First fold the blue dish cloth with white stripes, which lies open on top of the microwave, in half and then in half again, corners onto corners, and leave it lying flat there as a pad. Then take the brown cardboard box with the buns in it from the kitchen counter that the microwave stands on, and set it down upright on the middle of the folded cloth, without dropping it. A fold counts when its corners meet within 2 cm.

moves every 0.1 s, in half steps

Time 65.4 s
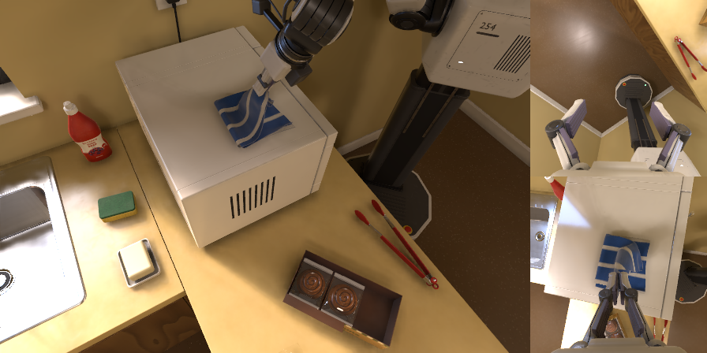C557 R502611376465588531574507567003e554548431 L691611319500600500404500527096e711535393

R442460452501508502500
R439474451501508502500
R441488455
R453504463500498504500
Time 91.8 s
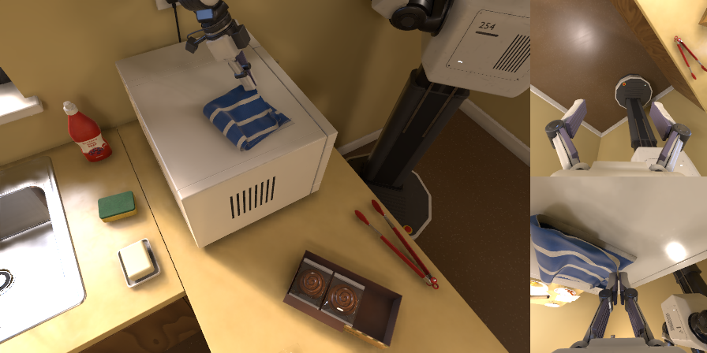C557 R495629400544589486529500596003e520574468 L691611319500600500404500527096e711535393

R524514522
R521512520502496499500
R514508514
R507502508
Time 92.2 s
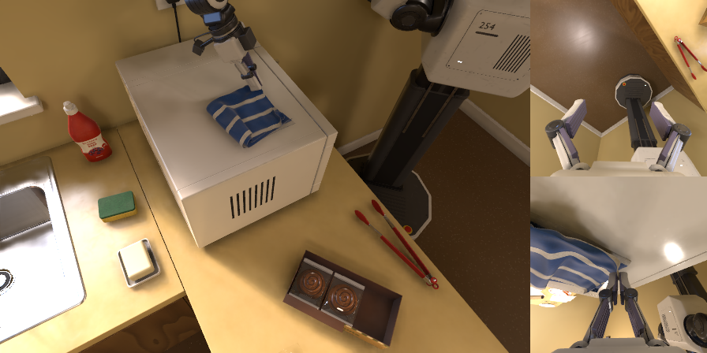C557 R498632403545588488527500596003e519577474 L691611319500600500404500527096e711535392

hold
hold
R508502503496504491500
R512508504492508480500
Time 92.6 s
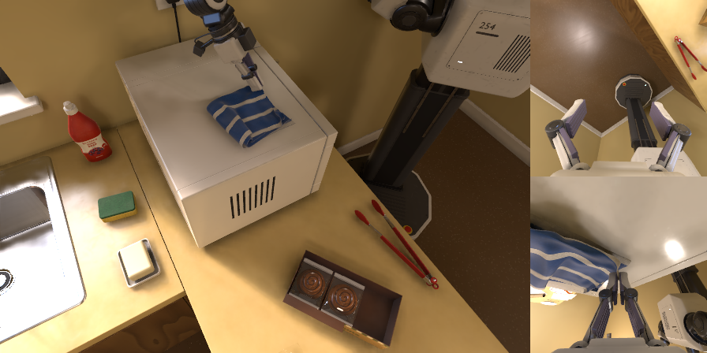C557 R498632403549586486528500596003e518578475 L691611319500600500404500527096e711535392

R513510505492510475500
R511508506494508479500
R510504504497504488500
R507500501498502496500
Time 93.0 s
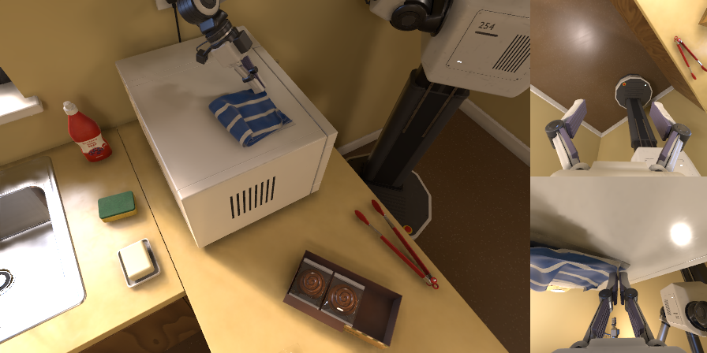C557 R499634403558579480533500595003e516584477 L690611319500600500404500527096e711535392

hold
R505496502
hold
hold
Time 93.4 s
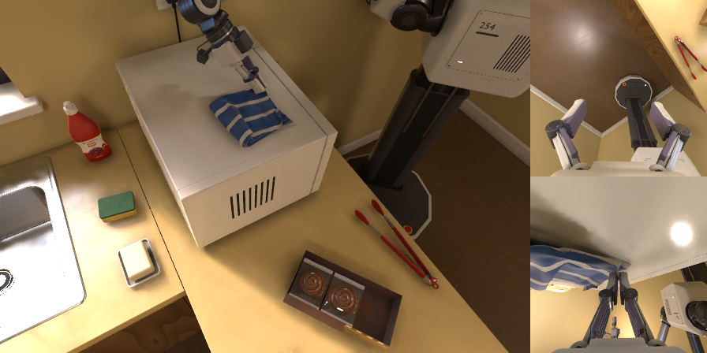C557 R500634403558579480533500594003e516584477 L691611319500600500404500527096e711535392

R503496503500500500511
R503492503500500500519
R502486504
R498480505500500500506
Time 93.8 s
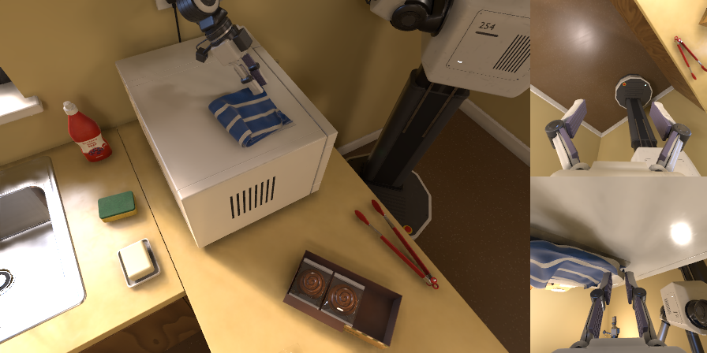C557 R499633403558579480533500594022e516583477 L691611319500600500404500527096e711535392

R494472507
R490464508500500500505
R492456507
R495454504501502502500
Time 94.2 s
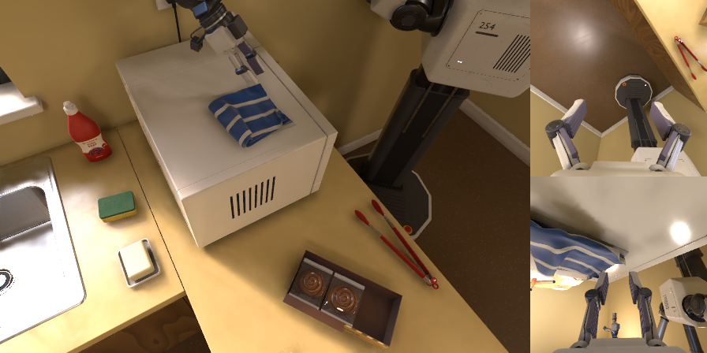C557 R497626404558579480533500594034e517580475 L691611319500600500404500527096e711535392

R507466486508510510500
R522482465518518517496
R536490444525528524500
R544492432527536530495
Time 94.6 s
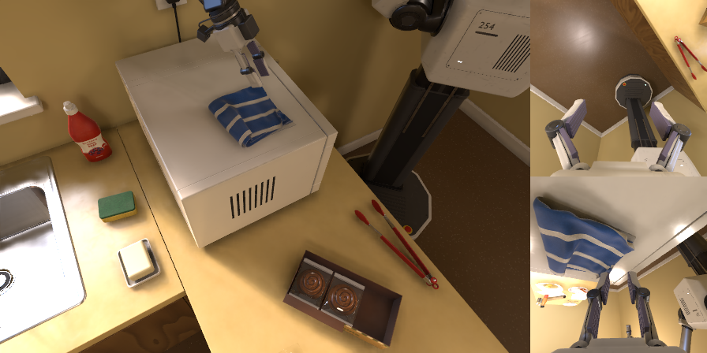C557 R501621396544588483547493588027e522571471 L691611319500600500404500527096e711535392

R552494427525540535500
R557498427521542537500
R559502433517542536500
R556510441511538532500
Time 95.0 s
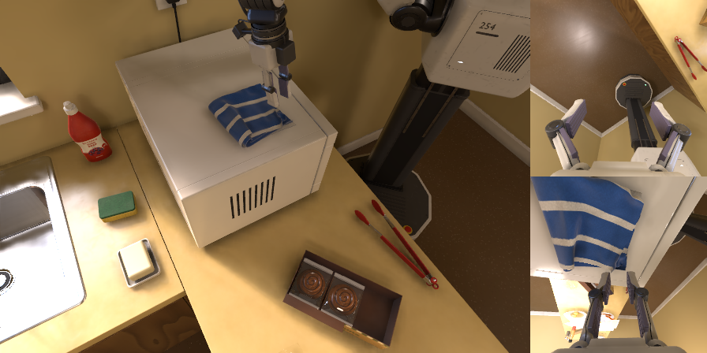C557 R512622381516598490572496570027e533556460 L691611319500600500404500527096e711535393

R539522463505524522500
R517530484499510509500
R504522498
hold
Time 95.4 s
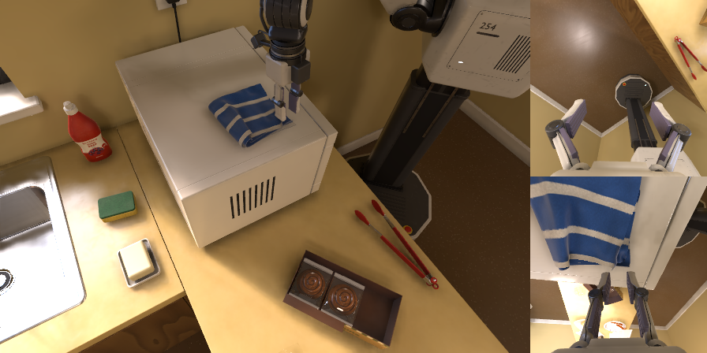C557 R515627377509599490577500564027e538552455 L691611319500600500404500527096e711535393

L502498504
hold
hold
hold
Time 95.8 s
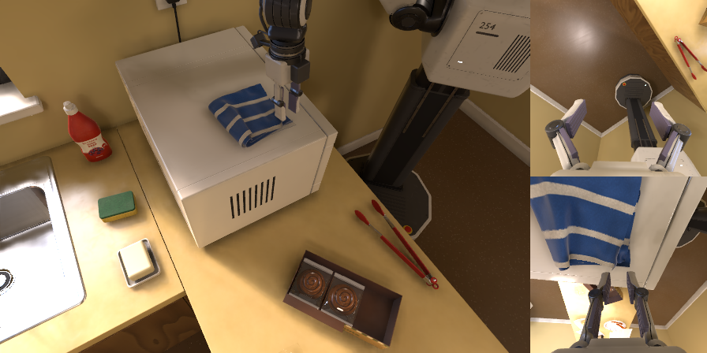C557 R515626377509599489577500564027e537552455 L691611319500600500404500527096e711535393

R503498501
R503498501
hold
hold
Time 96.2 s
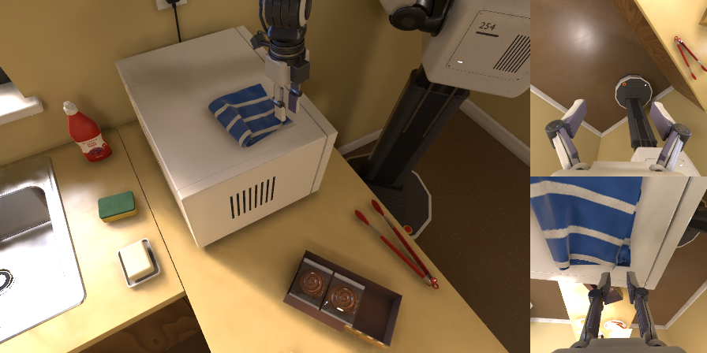C557 R515627377509599489577500564027e537552455 L691611319500600500404500527096e711535393

hold
R496508510500500500510
R487518521500500500514
R485522521
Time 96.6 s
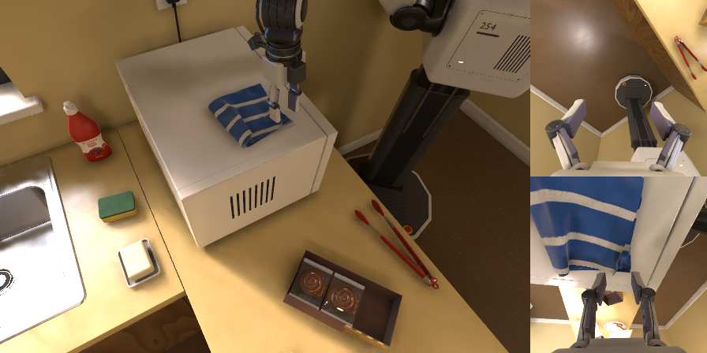C557 R513629379509599489577500564041e535554456 L691611319500600500404500527096e711535393

R489520515
R497518508
R503518503
R505516502
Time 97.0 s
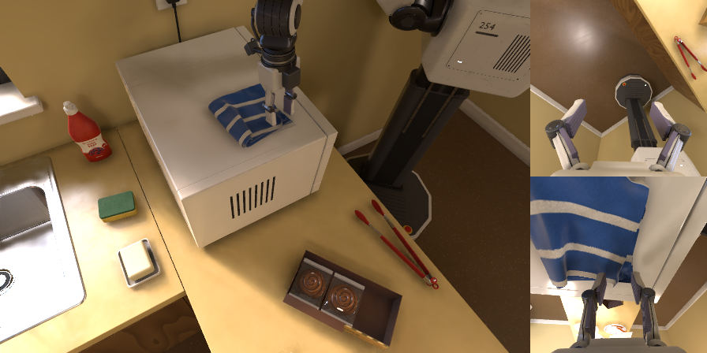C557 R512634380509599489577500564041e533556458 L691611319500600500404500527096e711535393

R505516502501500502491
R505510507
R507502508500500500484
R509498507
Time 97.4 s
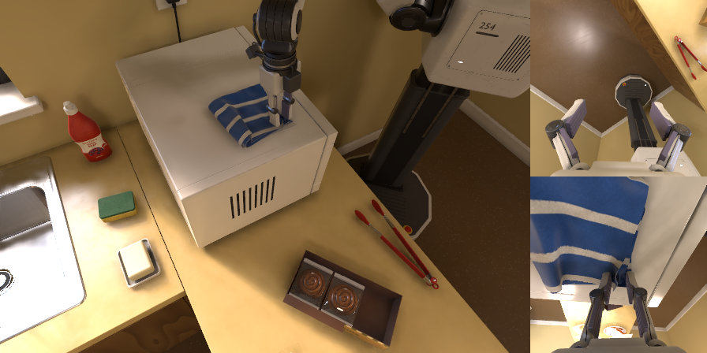C557 R513636381509599490577500564024e532557458 L691611319500600500404500527096e711535393

R509498507500500500492
R512498508
R512498508500500500494
R509498507
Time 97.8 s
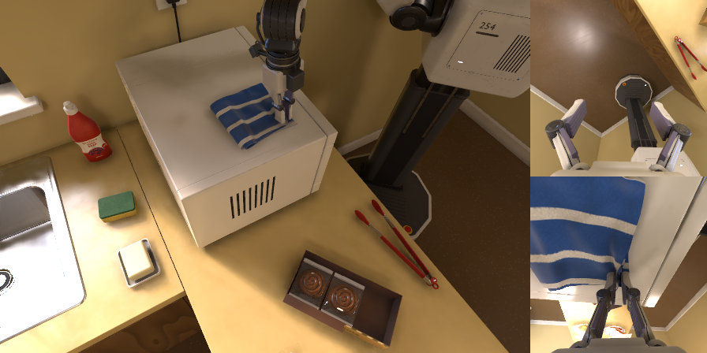C557 R514636382509599490577500564009e532557460 L691611319500600500404500527096e711535393

R507500508500500500495
R510500509
R510498509
R509496505
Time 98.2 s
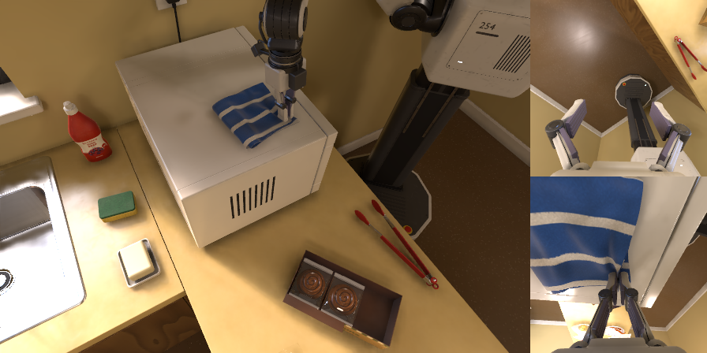C557 R516636383509599490577500564004e532557461 L691611319500600500404500527096e711535393

R506494504
R510494503
R515496500
R517496500
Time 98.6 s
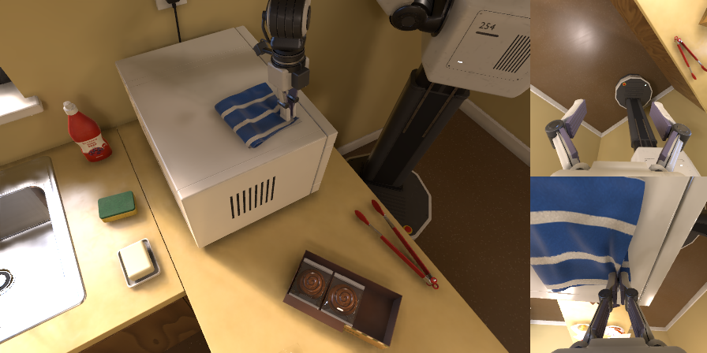C557 R517635383509599490577500564004e532556461 L691611319500600500404500527096e711535393

R515496500
R511496500
hold
hold
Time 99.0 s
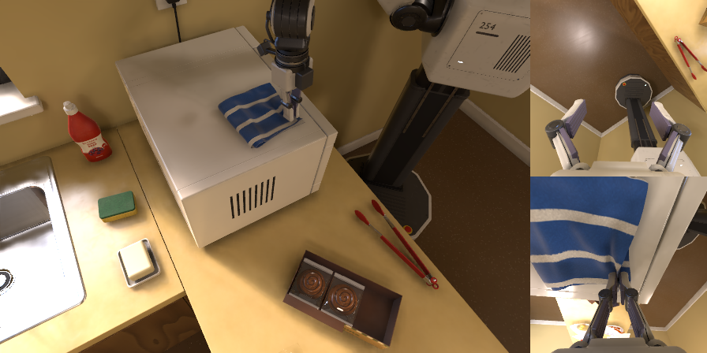C557 R519635383509599490577500564004e533556461 L691611319500600500404500527096e711535393

hold
hold
hold
hold
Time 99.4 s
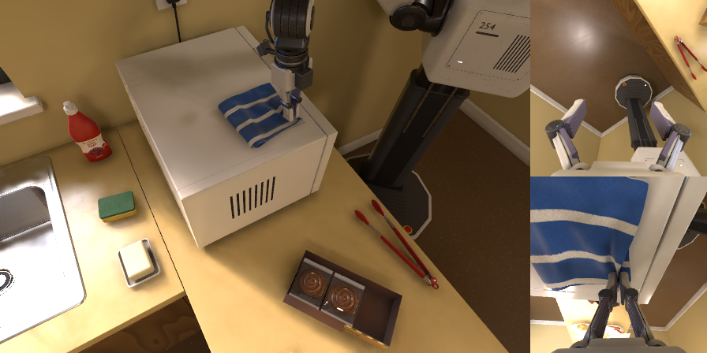C557 R519635383509599490577500564004e533556461 L691611319500600500404500527096e711535393

R502498504
hold
hold
hold
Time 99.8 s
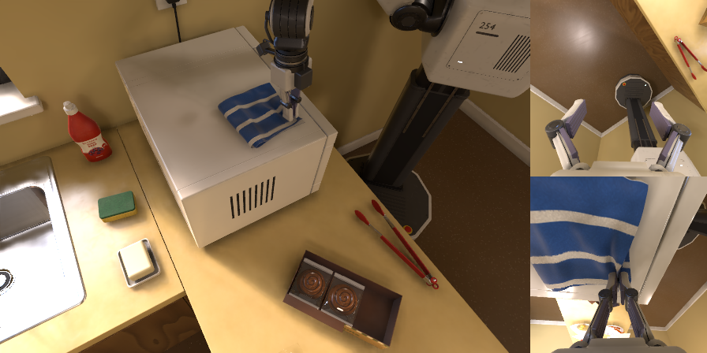C557 R518635383509599490577500564004e533556461 L691611319500600500404500527096e711535393

R507488501
R509480501
R513480499
R515484500
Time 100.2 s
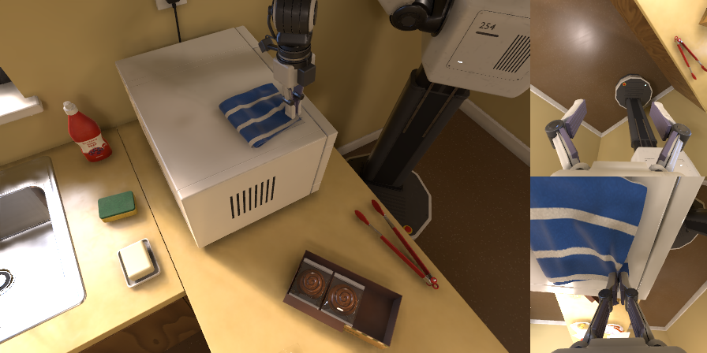C557 R520632382509599490577500564004e534554461 L691611319500600500404500527096e711535393

R516490502
R516494502
R512496502
hold
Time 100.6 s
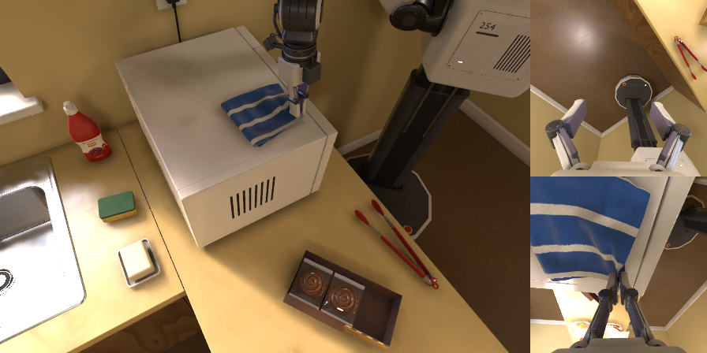C557 R522631382509599490577500564004e536553461 L691611319500600500404500527096e711535393

R503498503
hold
R503498503499500503500
R505500502502502514500
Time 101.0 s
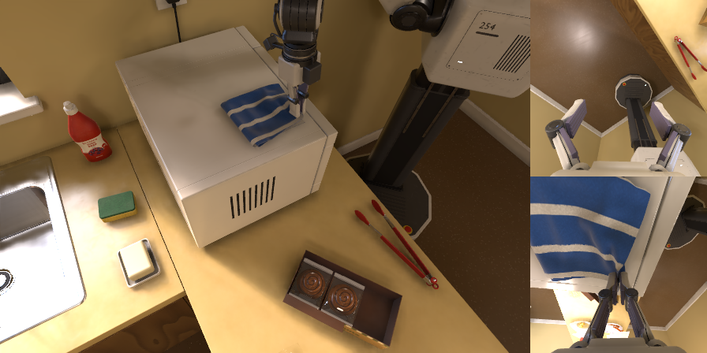C557 R522632382508599489577501564004e536553462 L691611319500600500404500527096e711535393

R508504503503502529500
R509506505504504537500
R508506503504504537500
R510508503504504535500
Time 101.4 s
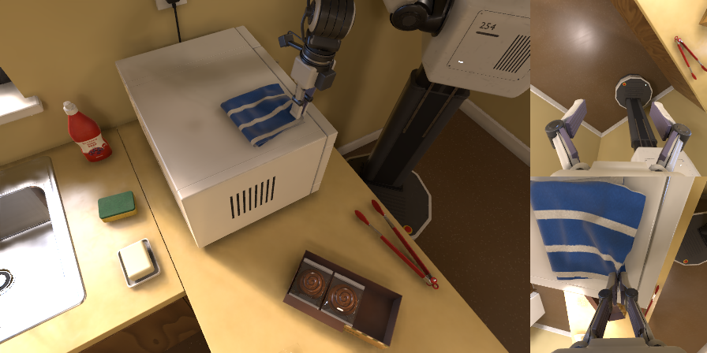C557 R523633383482598493576518562003e542547459 L691611319500600500404500527096e711535393

R509512501504502531500
R507508501501500519500
hold
R502498504
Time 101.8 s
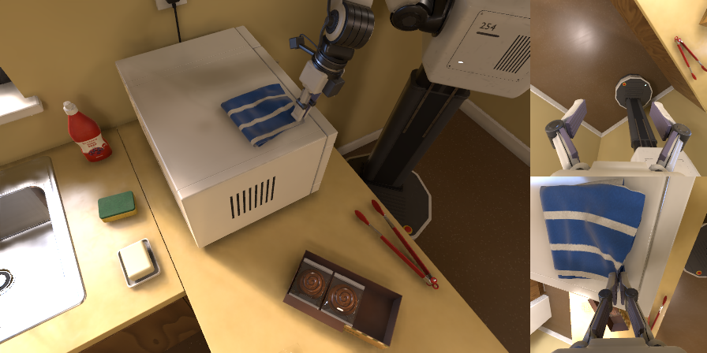C557 R524635383471596494574526562003e547544455 L691611319500600500404500527096e711535393

hold
hold
hold
hold
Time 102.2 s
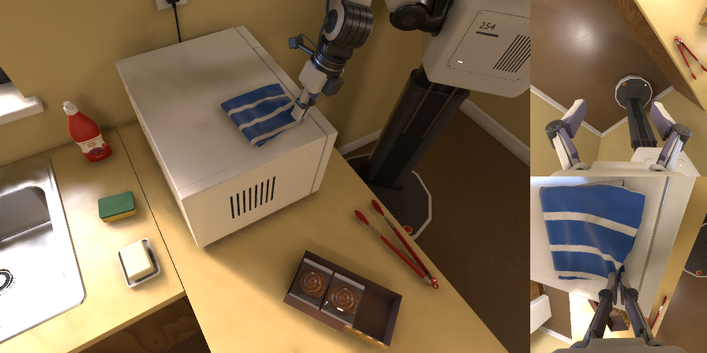C557 R524635383472596494574526562003e547544455 L691611319500600500404500527096e711535393

R505496502501502502510
R507494506501502502515
R507488506
R504480505500500500511
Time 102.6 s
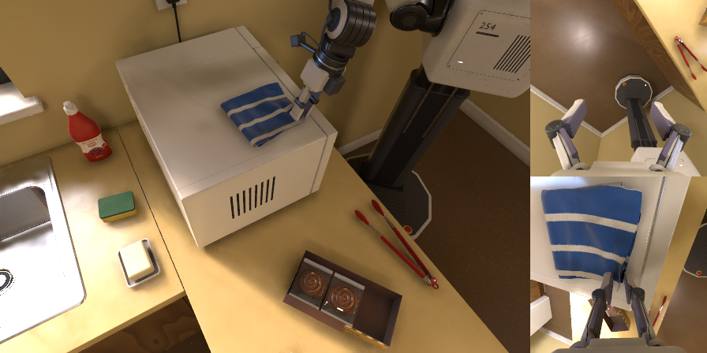C557 R524634383471596495574526562022e548543455 L691611319500600500404500527096e711535393

R503472503
R500468504502500499500
R491474521510504498503
R481480542523510497508
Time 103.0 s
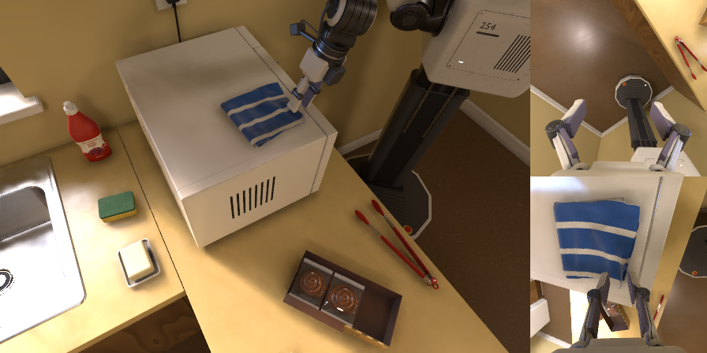C557 R523628386472596499576522561033e549542457 L691611319500600500404500527096e711535393

R471484566537518496500
R464482582547522494503
R465482590554524489500
R475488586550522486500
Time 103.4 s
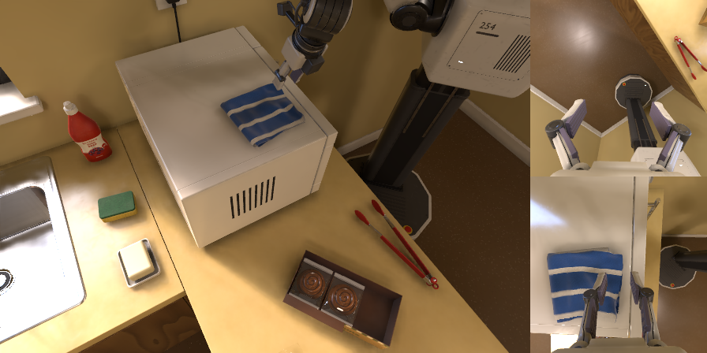C557 R515625402481592533585499553038e544546456 L691611319500600500404500527096e711535393

R486506560536514492500
R496520532520508496500
R503516512
hold
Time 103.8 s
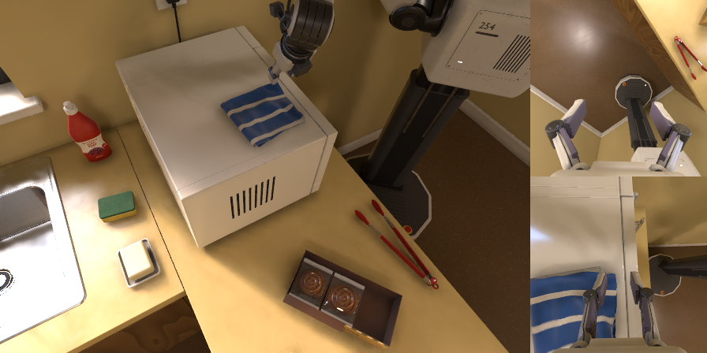C557 R514628408486588545587489548038e539550455 L691611319500600500404500527096e711535393

hold
hold
R501514502499500507493
R499530498497500514488
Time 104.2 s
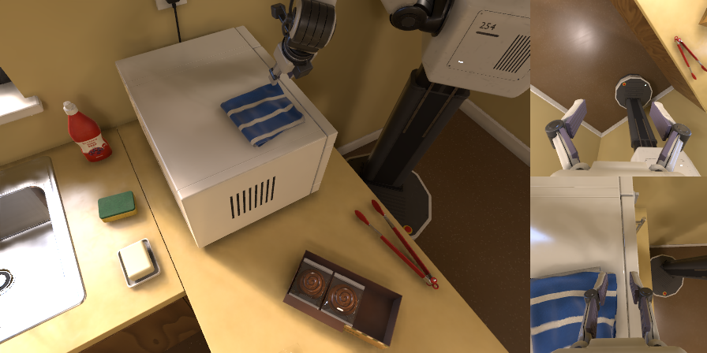C557 R514630408483588545588492548028e539550454 L691611319500600500404500527096e711535393

R499534498498498516500
R501528497497498514500
R502522499
R503514501499500503494
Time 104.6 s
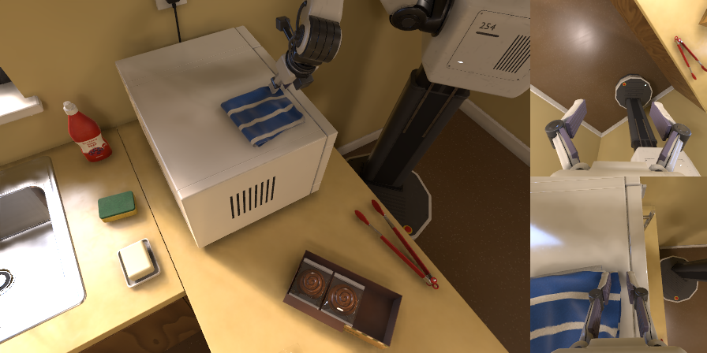C557 R513636407476586544588500548023e539551452 L691611319500600500404500527096e711535393

R501506502
R498506501500500500493
R497506499
R497506499499500498496
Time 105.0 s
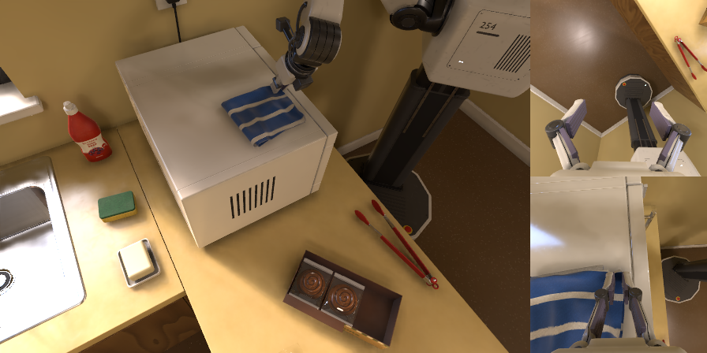C557 R513636406475586544588501548010e539552451 L691611319500600500404500527096e711535393

R496506500
R496504500499500498495
R496504500
R496504500
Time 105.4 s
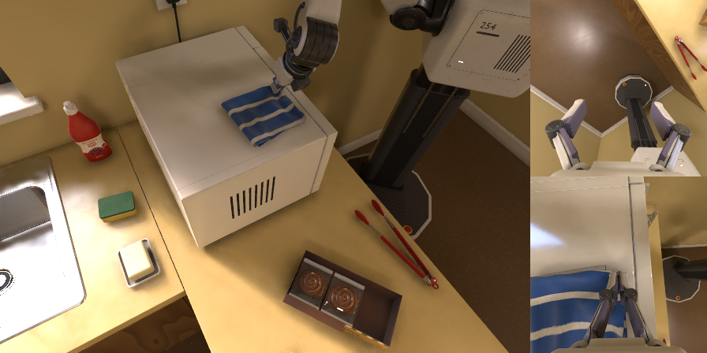C557 R512636406475587544588501548002e539552451 L691611319500600500404500527096e711535392

R496502500
R496498502
R496488502
R492480501500496500500
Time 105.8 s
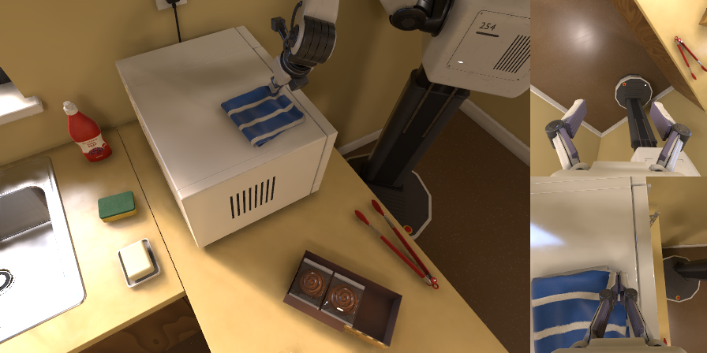C557 R510635405476587544588500548002e539552451 L691611319500600500404500527096e711535393

R487482501500490500500
R484488504500484500500
R483494505500480500500
R483496505501480502500
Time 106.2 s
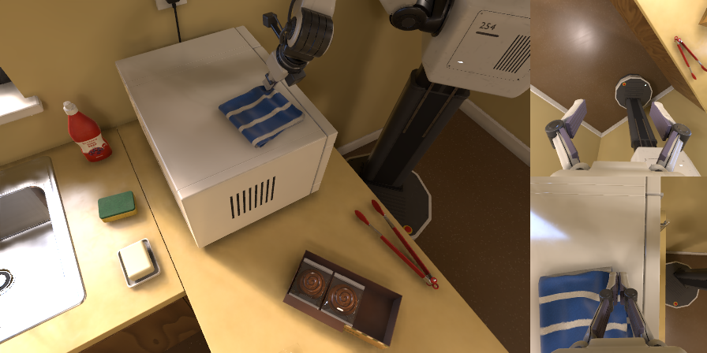C557 R506633406471587540581500558002e537552454 L691611319500600500404500527096e711535393

R490498502501488502500
hold
hold
hold
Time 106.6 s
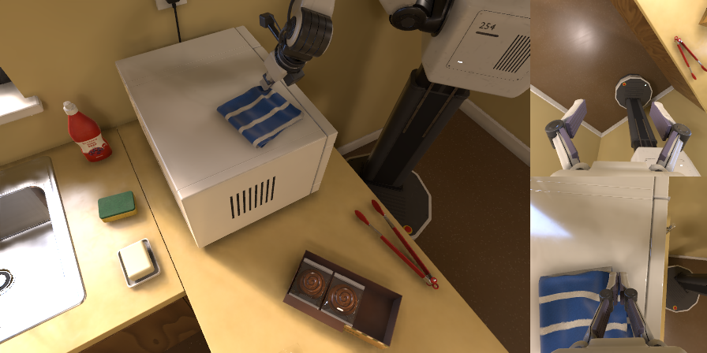C557 R505633405469586540579500561002e537553454 L691611319500600500404500527096e711535393

hold
hold
hold
hold
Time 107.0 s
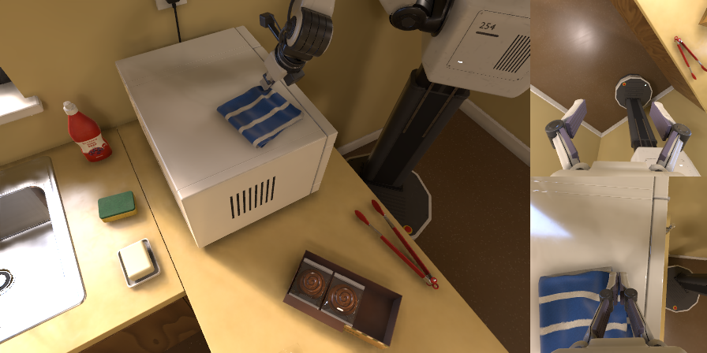C557 R505633406469586540579500561002e537553454 L691611319500600500404500527096e711535393

hold
hold
hold
hold
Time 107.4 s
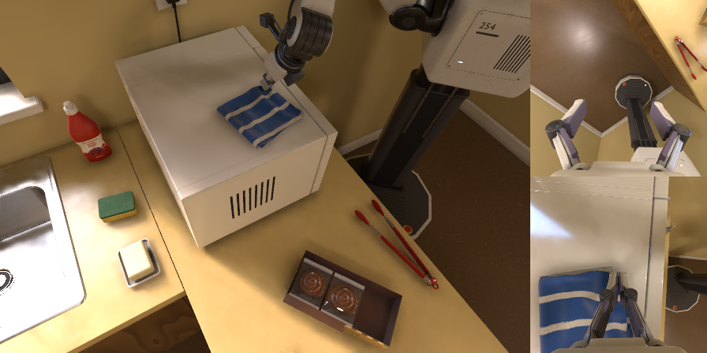C557 R505633405469586540579500561002e537553454 L691611319500600500404500527096e711535393

hold
hold
hold
hold
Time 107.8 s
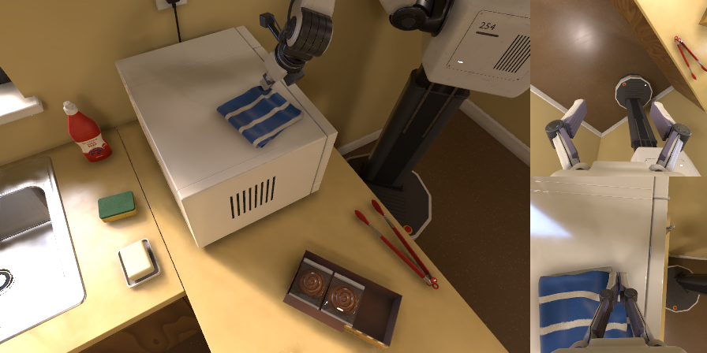C557 R505633406469586540579500561002e537553454 L691611319500600500404500527096e711535393

hold
hold
hold
hold
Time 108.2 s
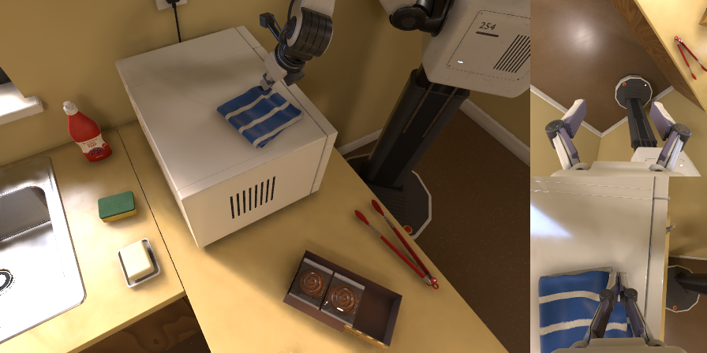C557 R505633406469586540579500561002e537553454 L691611319500600500404500527096e711535393

hold
hold
hold
hold
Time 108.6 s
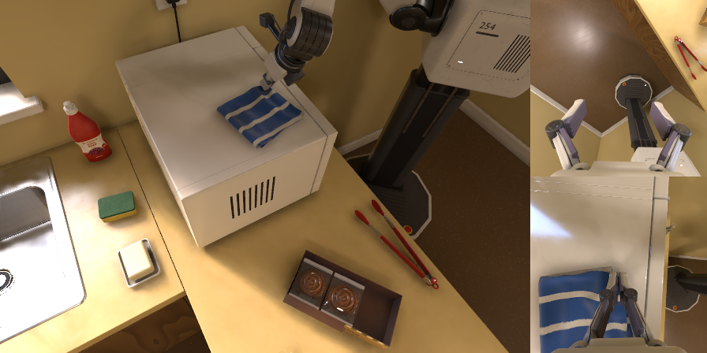C557 R505633406469586540579500561002e537553454 L691611319500600500404500527096e711535393

hold
hold
hold
hold
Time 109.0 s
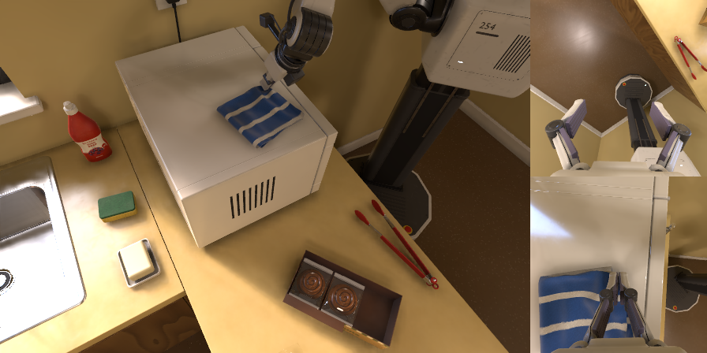C557 R505633406469586540579500561002e537553454 L691611319500600500404500527096e711535393

hold
hold
hold
hold
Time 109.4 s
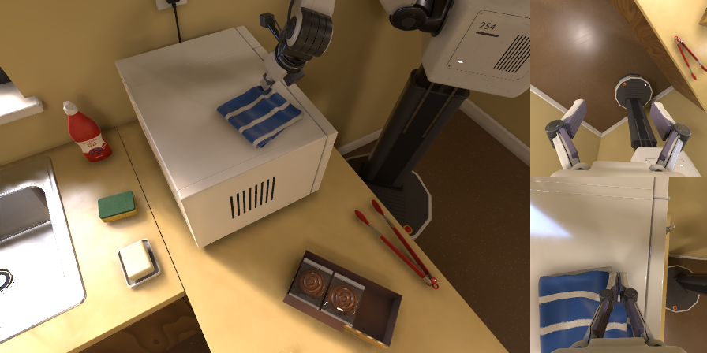C557 R505633406469586540579500561002e537553454 L691611319500600500404500527096e711535393

hold
hold
hold
hold
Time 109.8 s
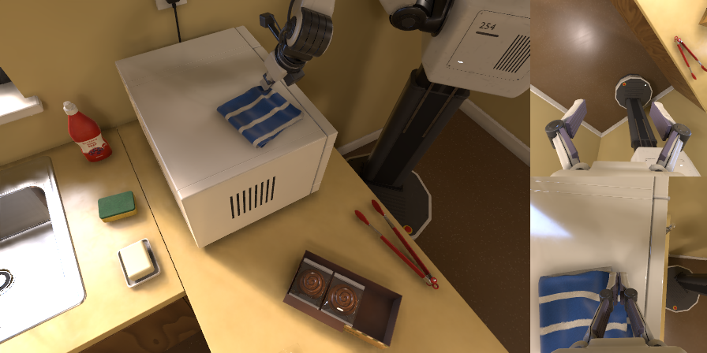C557 R505633406469586540579500561002e537553454 L691611319500600500404500527096e711535393

hold
hold
hold
hold
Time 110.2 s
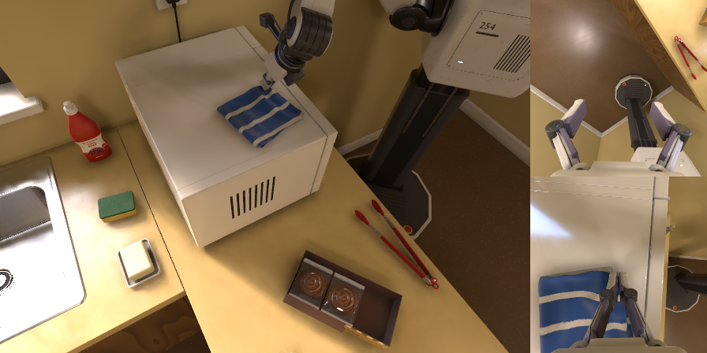C557 R505633406469586540579500561002e537553454 L691611319500600500404500527096e711535393

hold
hold
hold
hold
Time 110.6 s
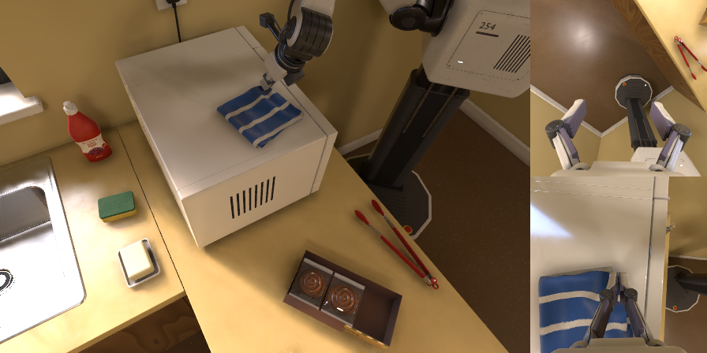C557 R505633406469586540579500561002e537553454 L691611319500600500404500527096e711535393

hold
hold
hold
hold
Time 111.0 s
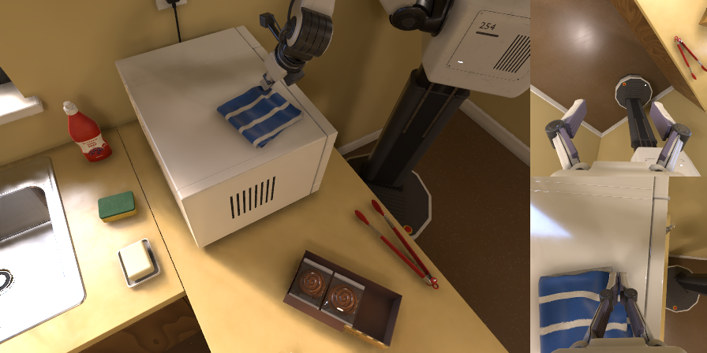C557 R505633406469586540579500561002e537553454 L691611319500600500404500527096e711535393

hold
hold
hold
hold
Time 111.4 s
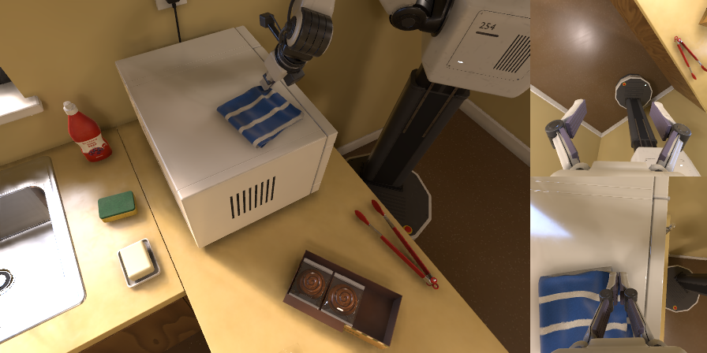C557 R505633406469586540579500561002e537553454 L691611319500600500404500527096e711535393

hold
hold
hold
hold
